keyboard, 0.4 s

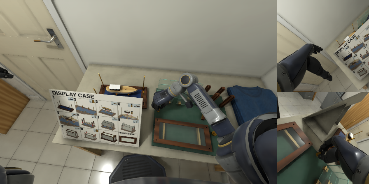R 120 640 312, 0 100 0, -98 0 -20, 5, tips 16 35 125, 24 54 125, 6 56 126, -10 41 61, -22 40 55. L -453 317 215, 8 98 19, -36 21 -91, 96, tips 15 12 123, 21 -106 124, 4 -106 125, -13 -107 122, -28 -104 102. Base. Head -9 56. Camera 1509, 0 83 55, 100 0 0

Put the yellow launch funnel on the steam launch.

R> a2 r29 w4 q1 x5
